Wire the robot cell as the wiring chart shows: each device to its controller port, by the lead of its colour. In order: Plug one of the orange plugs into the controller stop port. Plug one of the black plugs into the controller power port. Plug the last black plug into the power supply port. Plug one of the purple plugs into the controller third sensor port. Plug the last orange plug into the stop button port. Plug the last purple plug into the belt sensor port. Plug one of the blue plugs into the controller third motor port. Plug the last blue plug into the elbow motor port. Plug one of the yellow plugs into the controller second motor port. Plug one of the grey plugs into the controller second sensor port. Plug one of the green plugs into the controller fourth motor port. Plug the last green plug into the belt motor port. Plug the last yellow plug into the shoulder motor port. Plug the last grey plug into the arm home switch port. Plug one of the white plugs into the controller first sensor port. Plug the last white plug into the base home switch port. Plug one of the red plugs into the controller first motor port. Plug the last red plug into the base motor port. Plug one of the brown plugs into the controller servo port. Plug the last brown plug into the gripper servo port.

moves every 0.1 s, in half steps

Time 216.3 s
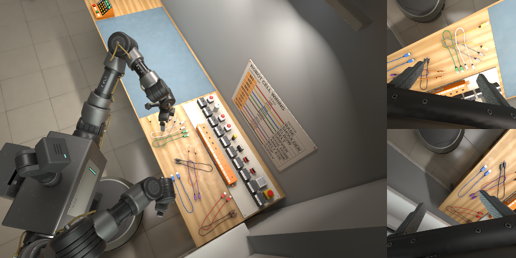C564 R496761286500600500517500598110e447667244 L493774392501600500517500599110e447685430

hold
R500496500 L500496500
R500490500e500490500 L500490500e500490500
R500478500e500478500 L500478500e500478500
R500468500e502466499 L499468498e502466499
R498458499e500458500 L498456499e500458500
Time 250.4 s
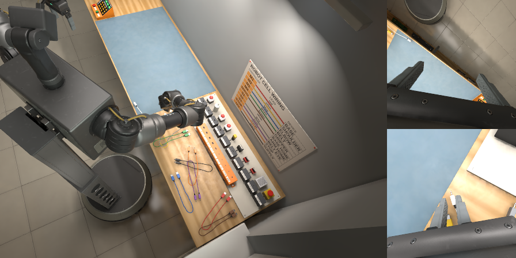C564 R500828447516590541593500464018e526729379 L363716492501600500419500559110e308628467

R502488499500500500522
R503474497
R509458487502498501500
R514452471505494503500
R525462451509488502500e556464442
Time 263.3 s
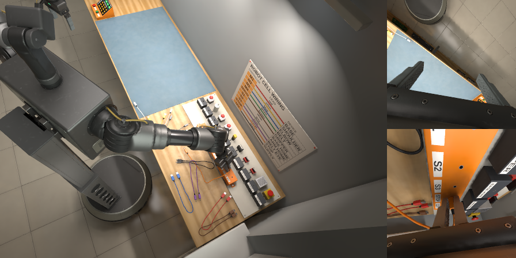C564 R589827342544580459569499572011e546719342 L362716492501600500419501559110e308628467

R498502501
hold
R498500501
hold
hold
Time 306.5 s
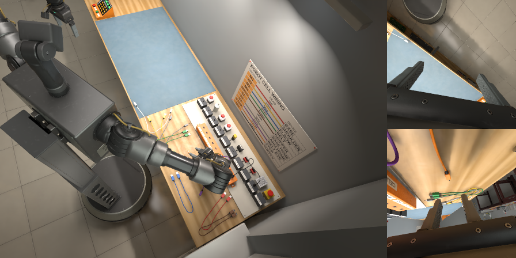C564 R535823368448567553428500430040e547720302 L363728491501600500419500559110e308640467

R500500500e502512485 L500532500e499532498
Re500510487 L500526500e500526500
L500516500e500518500
L499508498
hold
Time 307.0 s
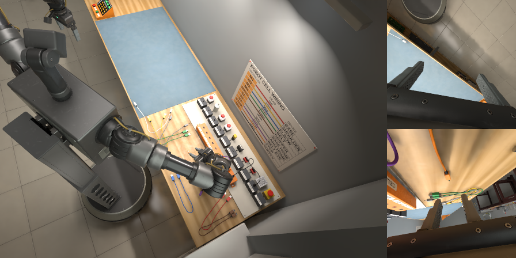C564 R535823368448567553429500430040e547722299 L363733491501600500419500559110e308645467

hold
R500502500
hold
R500502500500500500483
R499506502
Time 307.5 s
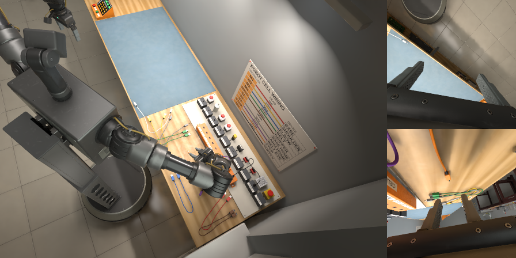C564 R535823368448567553429500430040e547722299 L363733491501600500419500559110e308645467

R495516506
R490532509
R487546512
R489554512502502499500
R492556509
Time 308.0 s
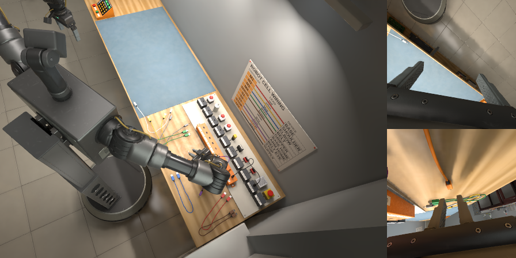C564 R533832370448567554428500430023e547728304 L363734491501600500419500559110e308645467

R495550504
R497540503
R496524501
R498510501
hold
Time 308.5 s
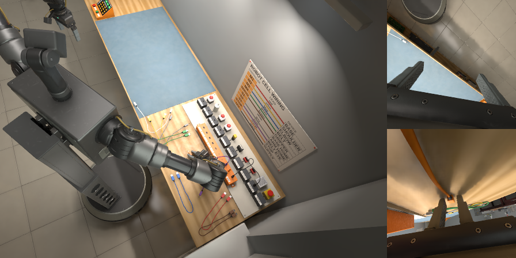C564 R532839371449567554428500431023e546734307 L363733491501600500419500559110e308645467

R500500500500500500477 L498500501
hold
hold
hold
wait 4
R500486500
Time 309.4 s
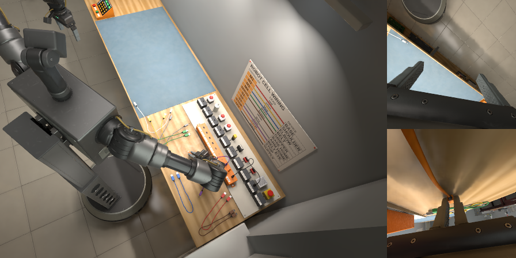C564 R532839371448567554428500431011e546734307 L363733491501600500419500559110e308645467

R500466500
R502434499 L500500500
R505408496499500498500
R516400483498498492500e506420450
R528410469496496487500
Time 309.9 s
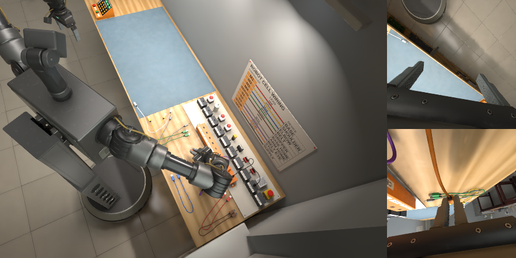C564 R534821369451569553428502430011e547723299 L363734492501600500419500559110e308645467

R546436451493494477500
R563460436490492465500
R584474417487490454500
R601474402482488447500
R610474391480486445500
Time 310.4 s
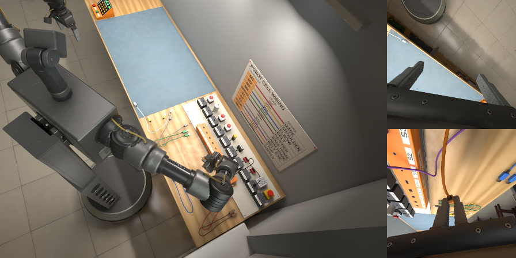C564 R553812351473586543437518424011e543710285 L363734492501600500419500559110e308645467

R613470386477484444500
R616470383475484443500
R616468385473484443500
R616468385472484446500
R617466387472484446500
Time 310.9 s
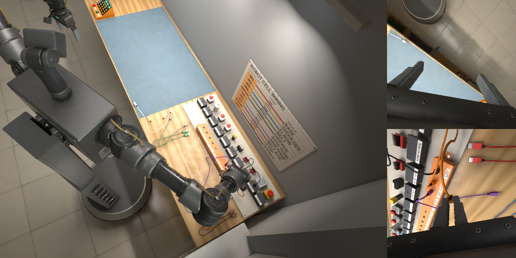C564 R580805324511597522459525412011e536703273 L363734491501600500419500559110e308645467

R619468392470484446500e476490469
R618470403468484447500e484498480 Le500502500
R626472419466484447500
R636474437464486448500
R645482462466486454500
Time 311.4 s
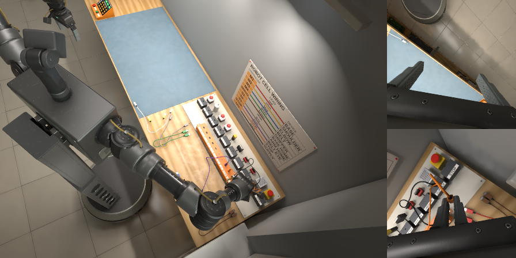C564 R609798303548587501479513403011e534702270 L363733491501600500419500559110e308646467

R644488481469490459500
R628504496476492467500
R599522502481494476500
R564552506487496485500
R537576506e532548574
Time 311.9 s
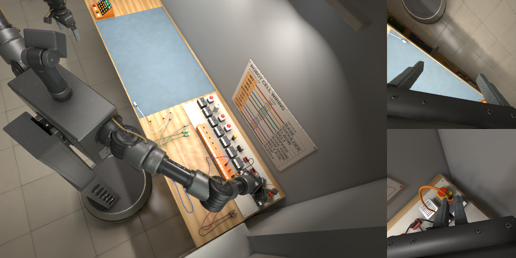C564 R633803302565576491486500401011e543710285 L363734492501600500419500559110e308646467

R516592504
R506588505
R499572502
R499548502
R498522501
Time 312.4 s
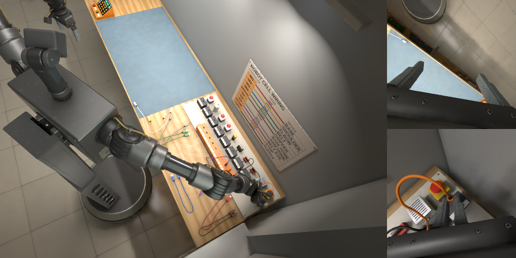C564 R635820302566575491486500401011e546721297 L363734492501600500419500559110e308645467

hold
hold
hold
hold
R502506501
R502510501
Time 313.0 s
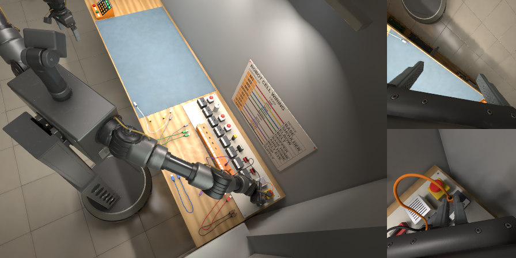C564 R635820302566575491486500401011e546722298 L363734491501600500419500559110e308645467

R501516502
R500514500
R500514500
R500512500
R500508500
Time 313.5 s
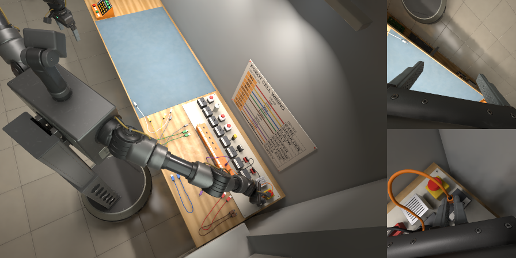C564 R635824303566575491486500401011e546725300 L363734492501600500419500559110e308645467

hold
R500504500
R500504500500500500500
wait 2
R500514500
R500524500
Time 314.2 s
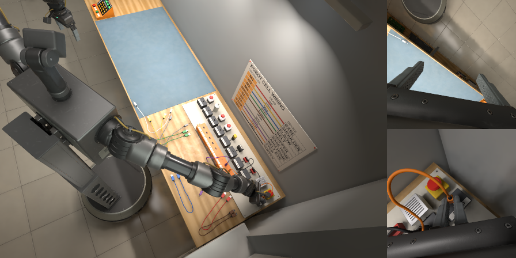C564 R635824303566574491486500401011e546726301 L363734492501600500419500559110e308645467

R500532500
R500530500
R500530500
R500522500
R500512500
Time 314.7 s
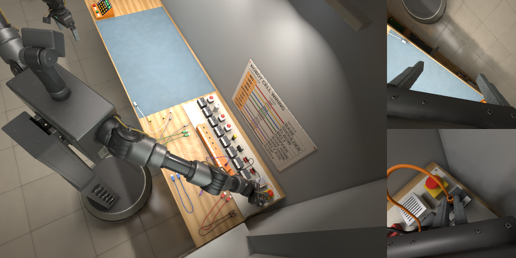C564 R635826303567573490486500401011e546730302 L362734492501600500419501559110e308645467

R500504500
R501500502
R500498500
hold
R500498500
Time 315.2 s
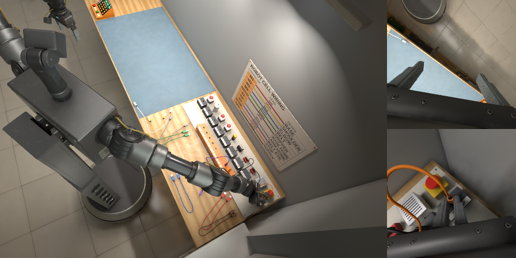C564 R635826303566575491486500401011e546728302 L363733491501600500419500559110e308645467

hold
hold
hold
R500498500500500500513
hold
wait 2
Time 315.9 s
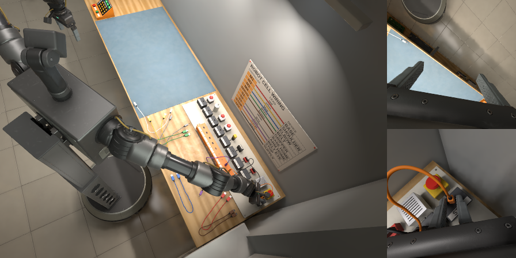C564 R635826303566575491486500401024e546728302 L363733492501600500419500559110e308645467

R498498501
R492486500
R480470502
R452440506
R422414512
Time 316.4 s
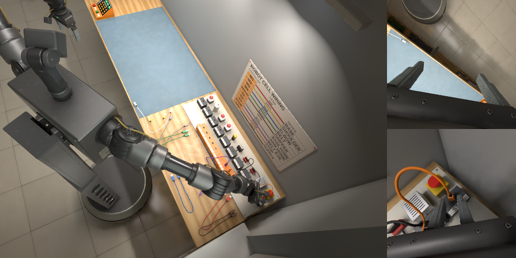C564 R631821303566575490486500401024e546721295 L363734492500600500419500559110e308645467

R396392514499500502500
R386388517495496506516
R398408513486492515500
R418438511472484527500
R433474507458476543500
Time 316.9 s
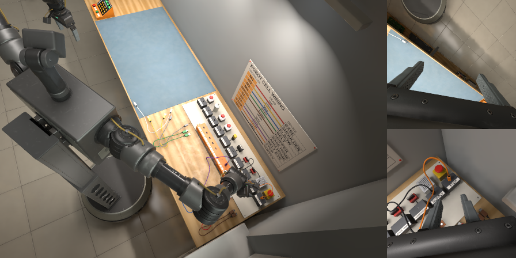C564 R607798306560579487491490401040e537704274 L362733491501600500419500559110e308645467

R435498506450470556500
R421514508445464568500
R407516510446460572500
R409512510456464565500e540518580
R419510509466472556500e534506573
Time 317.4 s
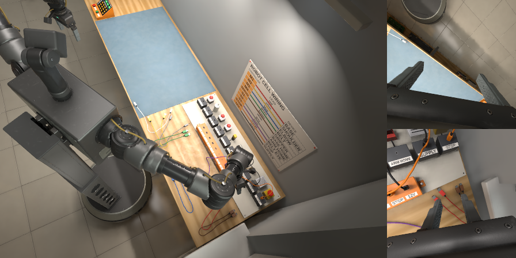C564 R589800308524590465533458415040e545708288 L363733492500600500419500559110e308645467

R431508508474478547500e531492572
R429510508475476549500e532480580
R412510511472470562500e535474604
R396508514471466577500e530482625
R392508515472466583500e524502633
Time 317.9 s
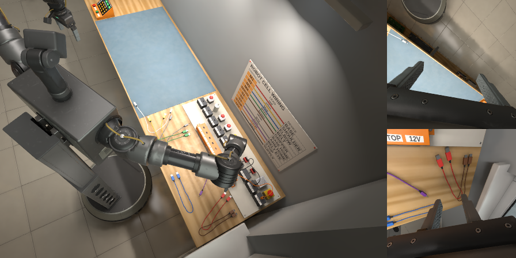C564 R569802310493585447570466437040e552704309 L363733491501600500419500559110e308645467

R402516514479470579500e516524625
R418538511486478565500e505544611
R440560507491484548500e498566592
R462580505494492529500e489578576
R478586502498496515500
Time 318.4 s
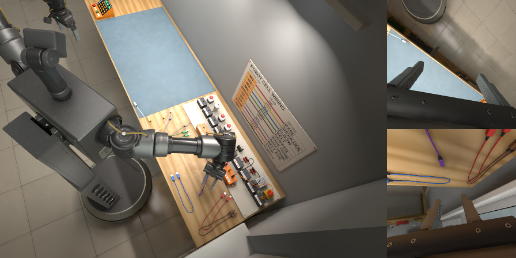C564 R551812313467568434588498453040e553715333 L363734492501600500419500559110e308645467

R490570503
R498546501
R501522502
R500508500
hold
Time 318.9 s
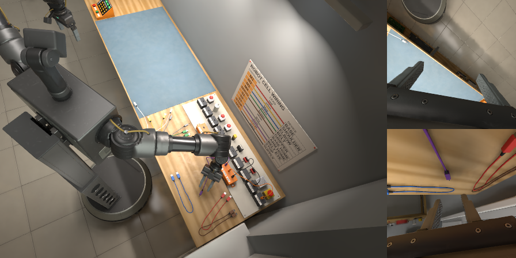C564 R550823313466567434589500454040e551724338 L363734491501600500419500559110e308645467

R500500500500500500500
hold
R500500500500500500483
R499506496502500499500
R496516493505500496500
R495532489507500496500
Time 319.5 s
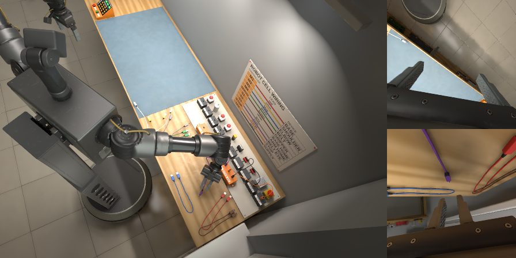C564 R550825312466569435589500454023e551724337 L363734492501600500419500559110e308645467

R494546487511502495500
R494554487511500495500e494530473
R495556489509500495500e490538474
R496550493507500496500e491540482
R499540496e490532493
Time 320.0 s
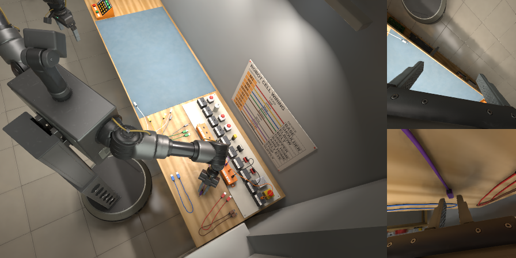C564 R549837310468574440588500453023e549731332 L363734491501600500419500559110e308645467

R499524498e493520496
hold
hold
R501500502500500500477
hold
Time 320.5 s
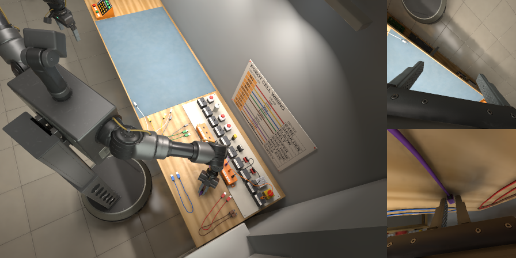C564 R549839310469574441588500453017e548734332 L363734492501600500419500559110e308645467

R500500500
hold
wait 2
R500484500
R500462500
R499426504
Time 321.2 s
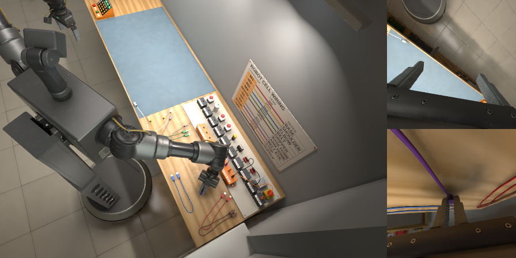C564 R549836310469574441588500453011e549731330 L363734492501600500419500559110e308645467

R499402511501502498500
R502398529507504488500
R504410551514506477500
R508436583524510462500
R510454612534514451500
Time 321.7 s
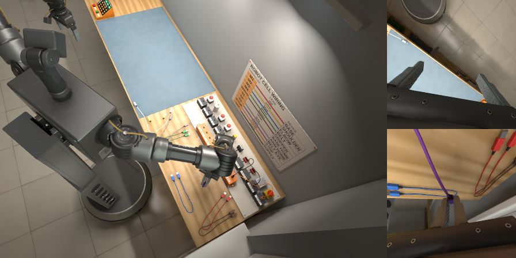C564 R550816319478583449586492450011e553713317 L363734491501600500419500559110e308645467

R514462642545518439500
R518458661553520432500e501466481
R525454670559522433500e502474501
R535452669564524433500e504484520
R557458658567524437500e501500518
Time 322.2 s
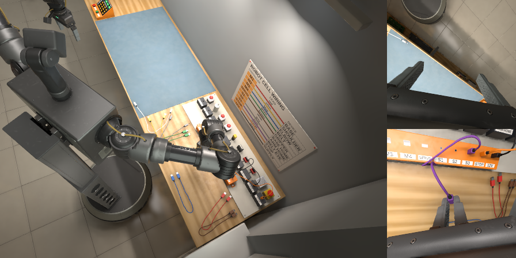C564 R555805356522597489566477429011e553706315 L363733491501600500419500559110e308645467

R581464647568522441500e501510510
R608472633568518447500e497518488
R625478615563516452500
R624490583550512463500
R608506556538508472500
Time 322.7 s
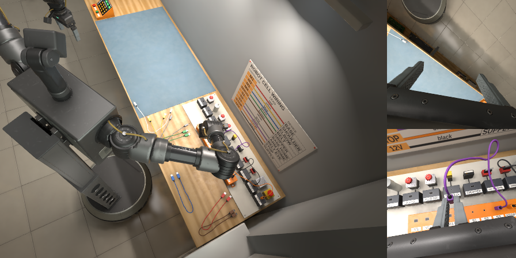C564 R578799386560575527547495412011e552710314 L363733492501600500419500559110e308645467

R577534534522504483500
R548562521512500490500
R522584510
R509594502e495548541
R503576497e496538537
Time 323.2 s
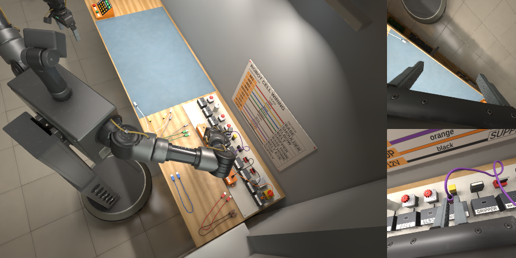C564 R590813392566567534545501411011e552720319 L363734492501600500419500559110e308645467

R501552496
R499526498
hold
hold
hold
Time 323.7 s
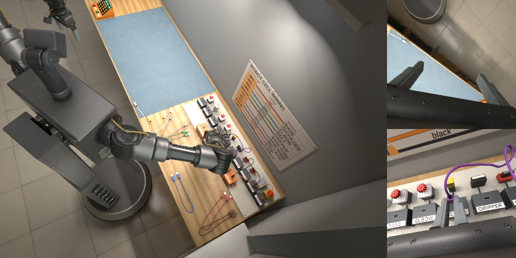C564 R590820392566567534545500411011e551724323 L363733491501600500419500559110e308646467

hold
hold
hold
R500506500
R500512500
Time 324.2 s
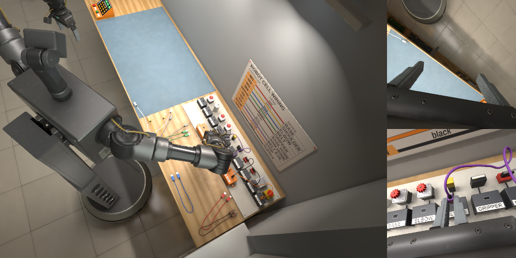C564 R590820391566567534545500411011e551724323 L363734491501600500419500559110e308646467

R500516500
R502514499
R502514499
R499512498
R498510499
